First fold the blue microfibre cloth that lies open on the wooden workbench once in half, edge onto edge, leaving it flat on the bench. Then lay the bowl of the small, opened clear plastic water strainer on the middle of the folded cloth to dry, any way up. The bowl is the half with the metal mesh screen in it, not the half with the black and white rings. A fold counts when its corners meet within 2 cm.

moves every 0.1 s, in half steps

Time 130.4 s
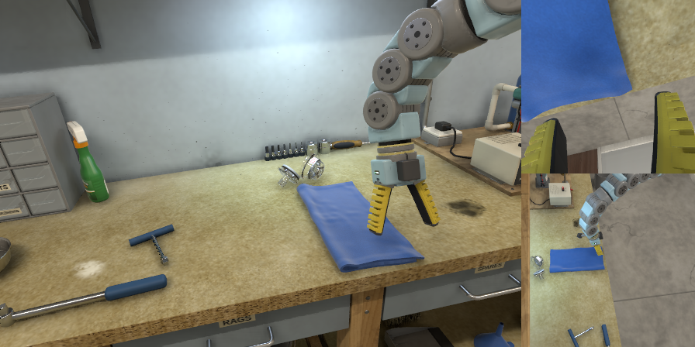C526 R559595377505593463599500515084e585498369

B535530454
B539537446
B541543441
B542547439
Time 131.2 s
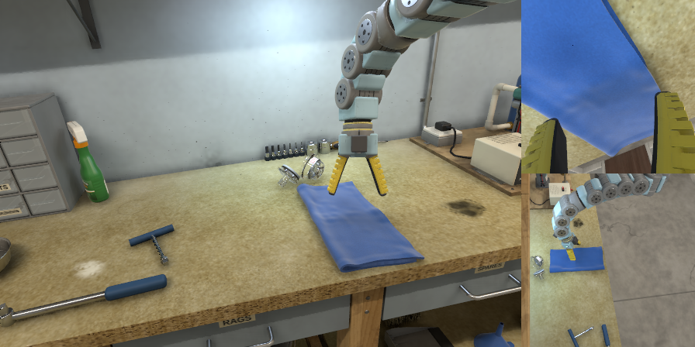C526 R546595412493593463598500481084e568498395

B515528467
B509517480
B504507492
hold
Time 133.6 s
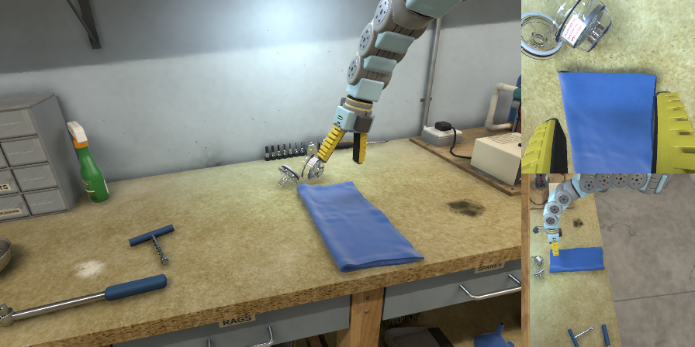C526 R543588442471596499588527538084e576489401

R494498534519476513500
R495498536519478513503
R493498532519480513500
R496498529517480512496
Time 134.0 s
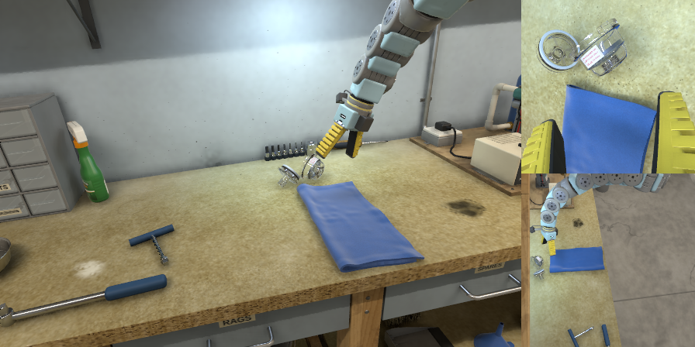C526 R542587449462592507578528556087e581490404

R495498527517480512500
R495498527517482512495
R494500525514484511500
R494500525513484509500
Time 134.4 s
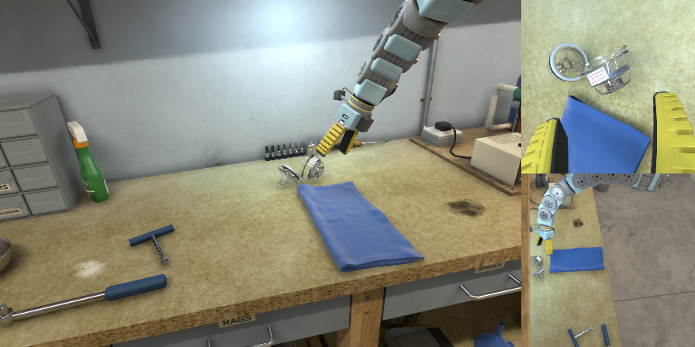C526 R541587455454588510568527568082e584492408

R494498520512486507500
R496500515510490507500
R500502509504494505500
hold
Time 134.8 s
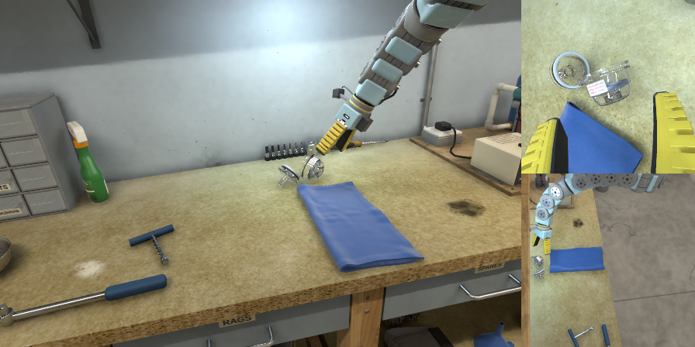C526 R540587459449585512561525576082e585494409

hold
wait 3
R502502499
hold
hold
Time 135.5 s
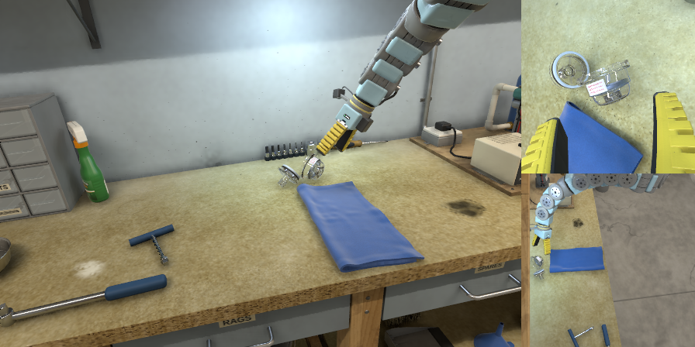C526 R541587458449585512561525575082e585495409

hold
R496504502502498499503e490512493
R494510505501496497500
R490514507500496496494
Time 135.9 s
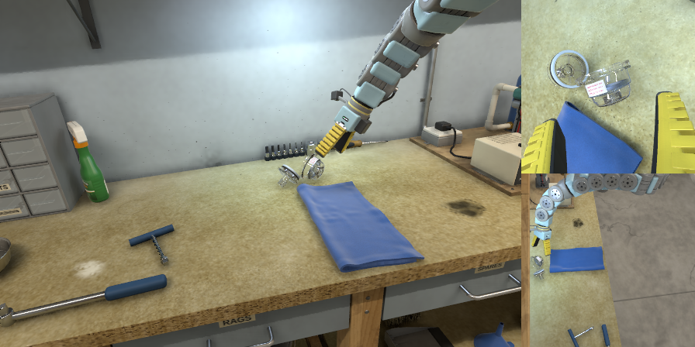C526 R540589459450586512559524577085e584497408

R489512510502496495494
R489518505501494493500
R487518506501494493500
R486520509502494495500
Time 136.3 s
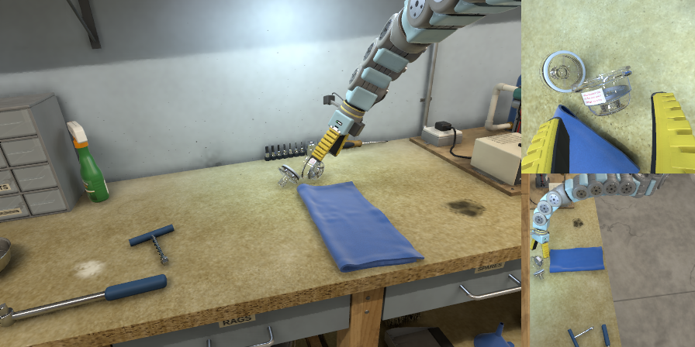C526 R537592461454588510557521579080e579502409

R486526504500494496500
R485528500501496497503
R486524504
R487524501500500500494
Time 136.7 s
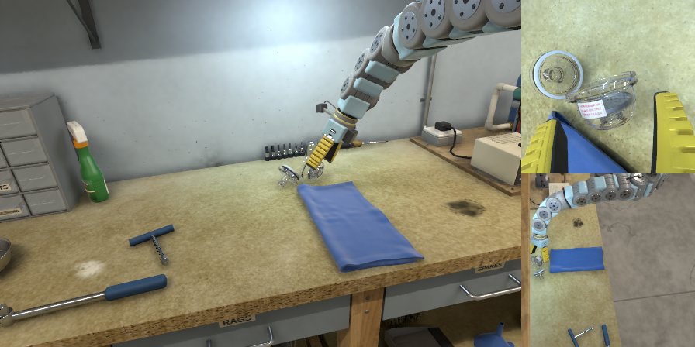C526 R534599461456589508555520581083e576510409

R490522502500502500494
R487520501
R490522502
R493520503
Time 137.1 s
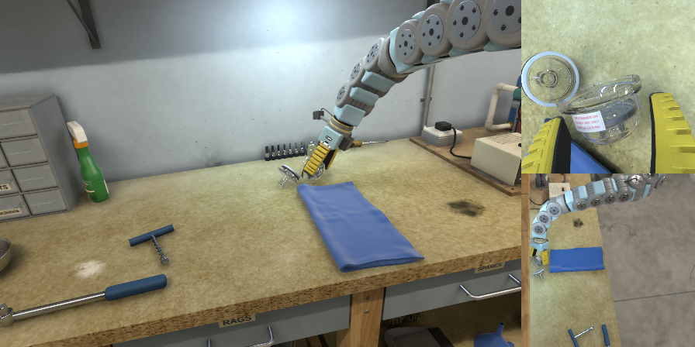C526 R532603462456589508556520581078e575516409

R494514501501500502500
R496508502
hold
hold
hold
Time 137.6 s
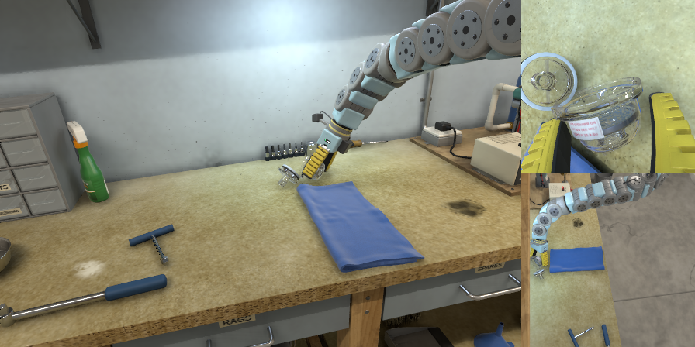C526 R531605462455589509556520581078e576519409

R499500498500500500490
hold
R500500500
hold
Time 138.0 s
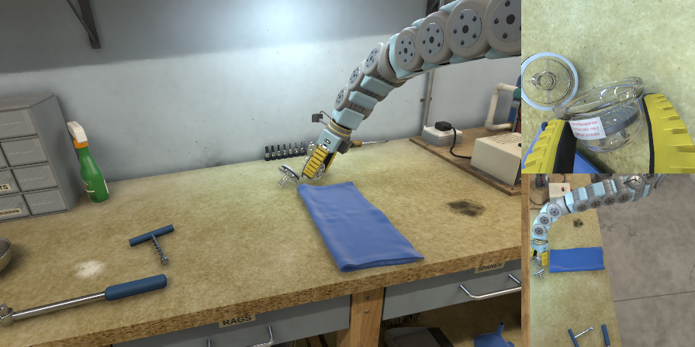C526 R531605462455589509556520581068e575519409

R500500500500500500493
R500500500
hold
hold
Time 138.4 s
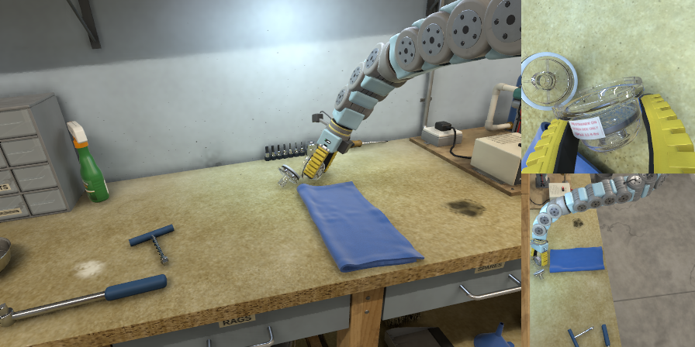C526 R531605462455589508556520581063e575519409

R500500500500500500490
hold
hold
hold
hold
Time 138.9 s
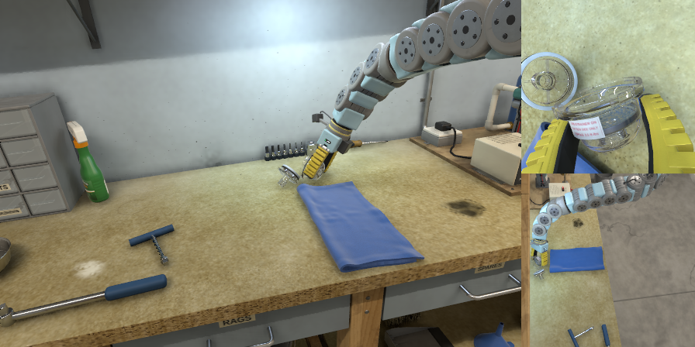C526 R531605462455589508556520581063e576519409

hold
R504490500
R508482498
R509476496
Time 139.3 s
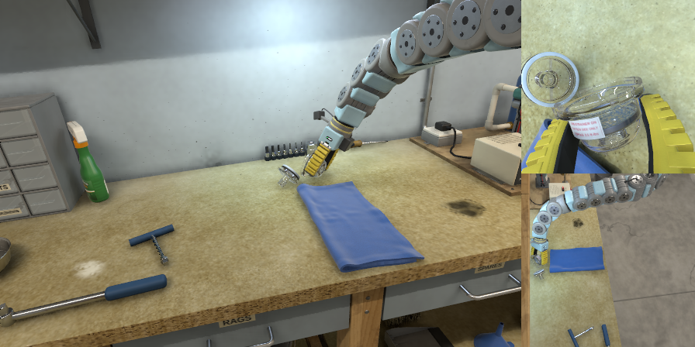C526 R532602462455589509556520581063e576516409

R510474493
R509474491
R507476488
R508476483
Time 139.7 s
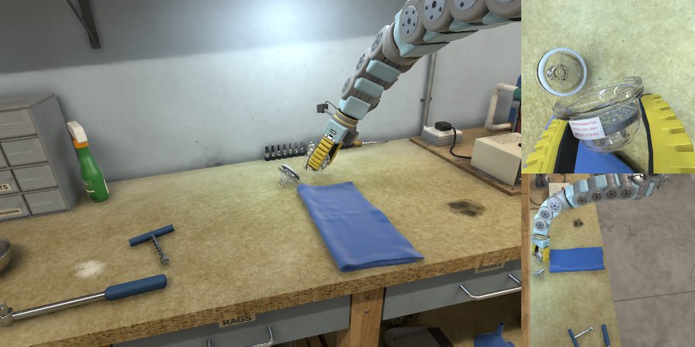C526 R534597459455589509556520581063e576508408

R508476479e500468487
R508480474e498478477
R506482475
R507488477
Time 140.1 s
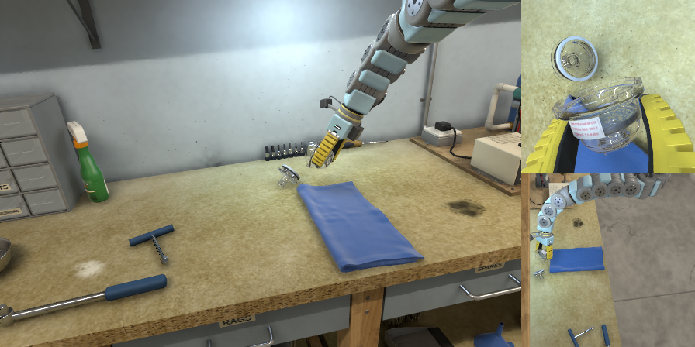C526 R535592454455589509556520581063e576501404

R504490480
R503494488
hold
hold
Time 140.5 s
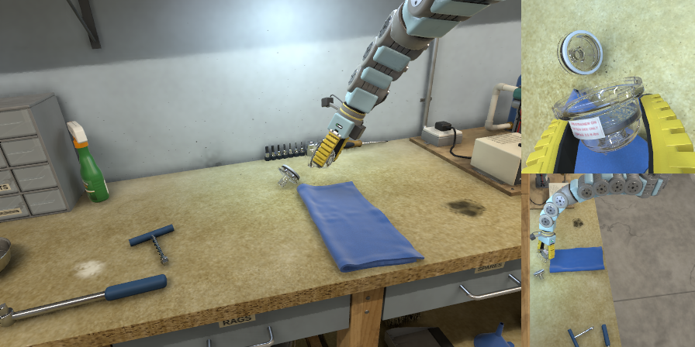C526 R536591451455589509556520581063e577498402

hold
R500502500e496510491
Re492518482
Re491522480
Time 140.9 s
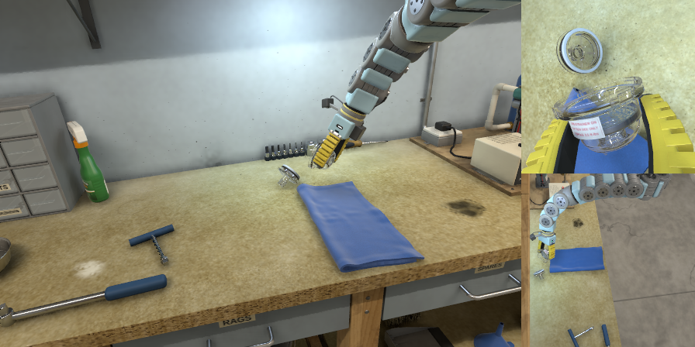C526 R536592451455589508555521581063e576501401

Re493522479
R501502497e493524481
hold
hold
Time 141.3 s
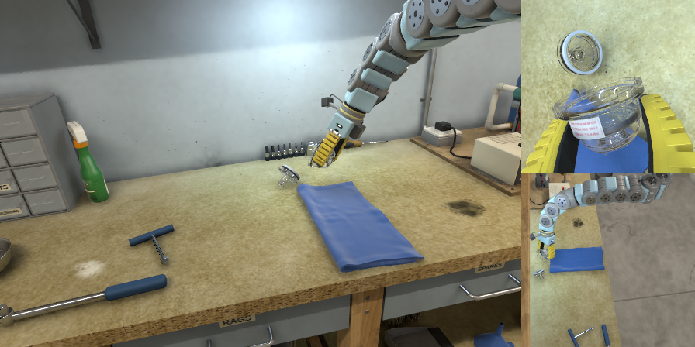C526 R536592452455589508555520581063e574505398

hold
hold
hold
hold
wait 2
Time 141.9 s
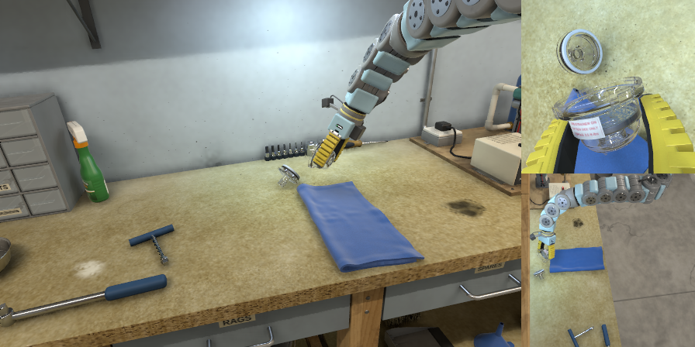C526 R536592451455589508556520581063e575505398

Re514596458
Re519608456
R498488496e522584463
R484478494e521554475
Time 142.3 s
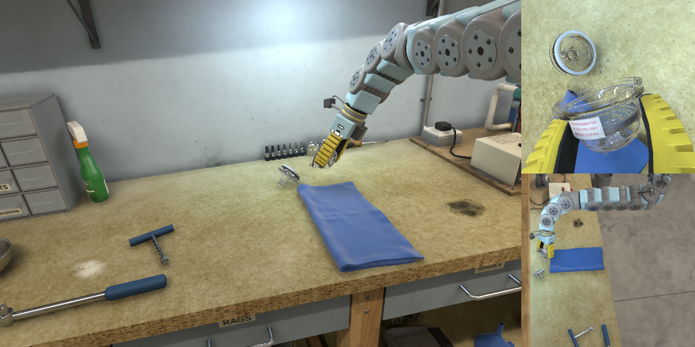C526 R537592453456589509557520580063e577517393

Re521540488
Re519528498
Re518524500
Re521522501
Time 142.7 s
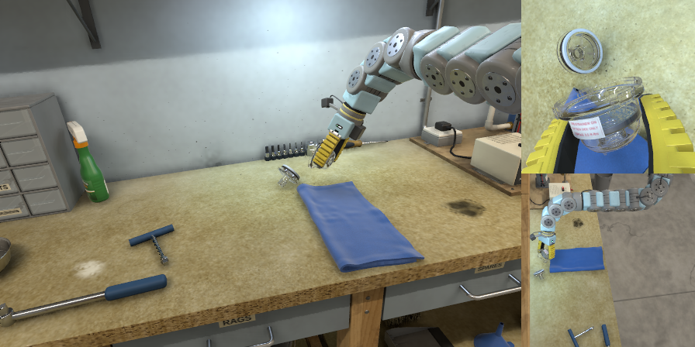C526 R536592451456589508556520581063e581524392

Re521520503
R501500502e522520505
Re520520506
Re520520506
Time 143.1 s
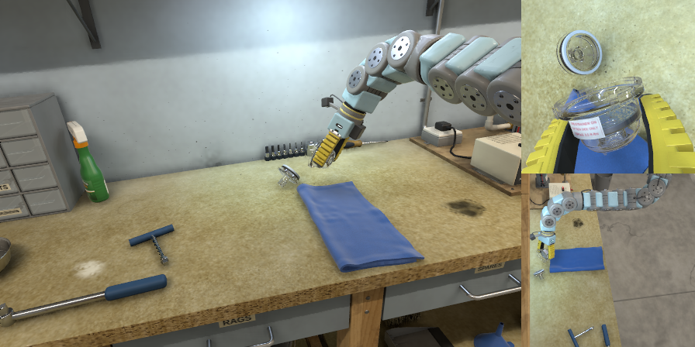C526 R536591452456589509556520581063e585528393

Re520520506
Re521518508
Re519516509
Re517516508
